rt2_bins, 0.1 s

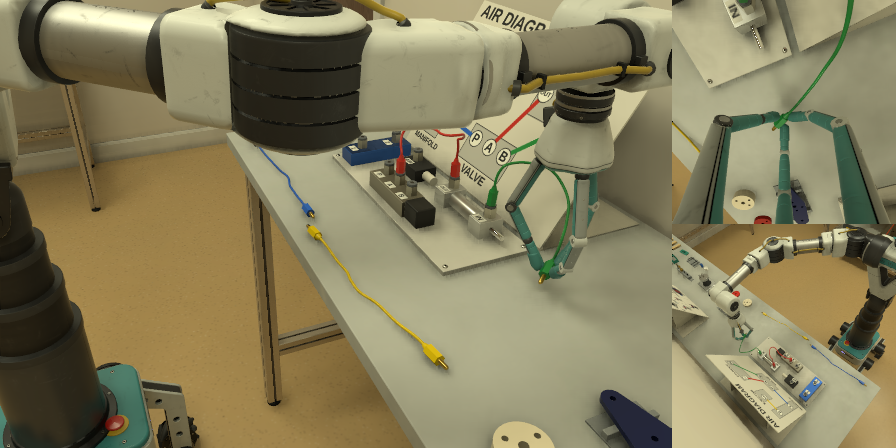R 666 -440 48, 1 -3 -100, 61 -79 3, 13, tips 0 -14 199, 11 7 199, -9 7 198. Base. Camera 162 -897 494, 35 78 -52, 91 -41 0

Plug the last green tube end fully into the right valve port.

0 117 133 130 126 126 105 255 128 129 128 128 126 127 128 128 128 128 128 128
